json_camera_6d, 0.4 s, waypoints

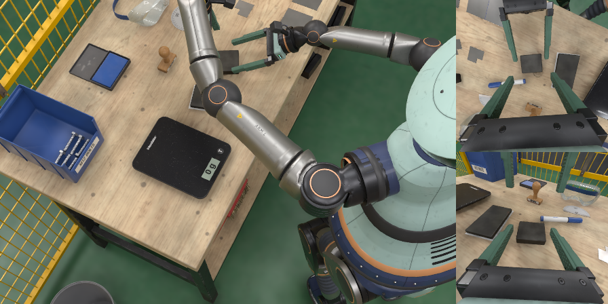R 23 -266 1599, -89 19 42, 0 -91 41, 80. L -32 -295 1532, 26 39 88, 0 91 -41, 80. Camera 1391, -6 -41 -91
{"right": {"position": [0.023, -0.266, 1.599], "rotation": [-0.457, -0.366, -0.811, 0.002, -0.912, 0.410], "gripper": 0.080}, "left": {"position": [-0.032, -0.295, 1.532], "rotation": [0.965, -0.112, -0.238, 0.004, 0.912, -0.410], "gripper": 0.080}}

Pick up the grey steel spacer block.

{"right": {"position": [0.016, -0.256, 1.626], "rotation": [-0.457, -0.366, -0.811, 0.004, -0.912, 0.410], "gripper": 0.080}, "left": {"position": [-0.032, -0.295, 1.532], "rotation": [0.965, -0.111, -0.238, 0.004, 0.912, -0.410], "gripper": 0.080}}
